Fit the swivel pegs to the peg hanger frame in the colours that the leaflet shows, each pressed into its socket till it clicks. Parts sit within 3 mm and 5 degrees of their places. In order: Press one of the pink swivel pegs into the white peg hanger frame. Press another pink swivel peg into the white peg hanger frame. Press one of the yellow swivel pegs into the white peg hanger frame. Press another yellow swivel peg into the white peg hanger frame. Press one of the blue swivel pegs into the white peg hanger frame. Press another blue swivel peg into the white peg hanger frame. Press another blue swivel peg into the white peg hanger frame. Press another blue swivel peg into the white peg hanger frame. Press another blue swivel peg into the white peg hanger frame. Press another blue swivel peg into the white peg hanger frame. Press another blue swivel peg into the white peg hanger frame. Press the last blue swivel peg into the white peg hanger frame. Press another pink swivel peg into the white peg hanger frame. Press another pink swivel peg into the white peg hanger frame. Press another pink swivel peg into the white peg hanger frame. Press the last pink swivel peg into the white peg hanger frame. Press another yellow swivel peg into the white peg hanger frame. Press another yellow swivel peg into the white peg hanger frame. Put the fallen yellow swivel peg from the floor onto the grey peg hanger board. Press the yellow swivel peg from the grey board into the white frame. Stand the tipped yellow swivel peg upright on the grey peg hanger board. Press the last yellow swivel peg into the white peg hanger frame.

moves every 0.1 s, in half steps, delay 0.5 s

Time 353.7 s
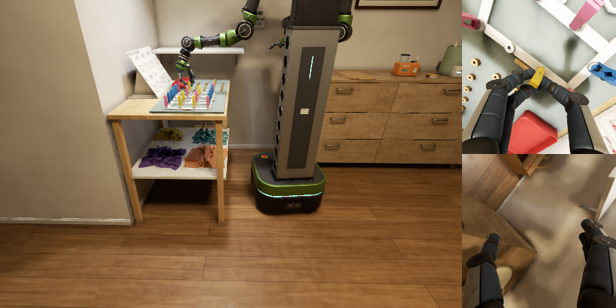C529 R583554728464573558434436539126t500425646i512574647m488574647e660515651 L430589644521598502414519453000t500508644i512486647m488499644e518512648

L503418501t500510501i500495499m500485502
L501418504500498500500t500505500i500501500
L493444525501484494500i500502500
L485476549503470491500t500501500
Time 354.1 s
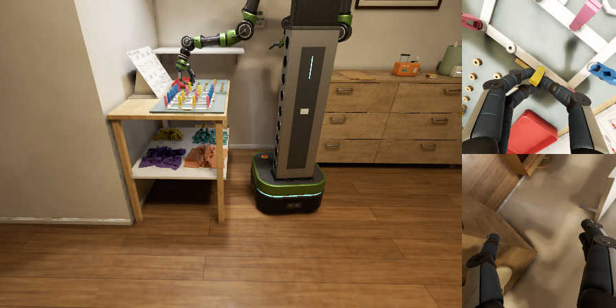C529 R583554728464573558434436539126t500425646i512574647m488574647e660515651 L430587644521598502414519452005t500511644i512482648m488495644e519512648

L478500571502458489500m500499500
L477510579500452490500
L477510584499450491500
L479508582498450494500
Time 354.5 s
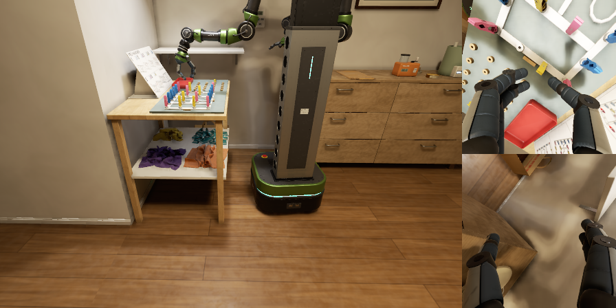C529 R583554728464573558434436539126t500425646i512574647m488574647e660515650 L431574645521598502414519452031t500524645i512475647m488477646e520512648

L481506581498450497500
L483504582496450501500
L485504581495450503500
L487504580495450503500
